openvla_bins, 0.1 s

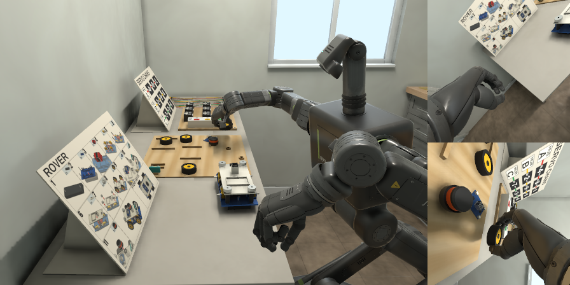R 52 -81 1497, 34 47 81, -86 -19 47, 48, tips 15 16 124, 24 79 125, 6 79 125, -10 43 56, -22 42 51. L 121 187 592, 0 93 38, 96 10 -26, 5, tips 15 -37 124, 24 -56 125, 6 -57 125, -10 -40 66, -22 -39 60. Base. Camera 551, 0 -93 -38

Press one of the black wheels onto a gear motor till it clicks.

125 131 114 113 106 124 88 128 128 128 128 128 128 128 128 128 128 128 128 128 128 128 125 120 148 128 143 134 14 128 128 128 128 128 128 128 128 128 128 128 128 128 128 128 128 128 128
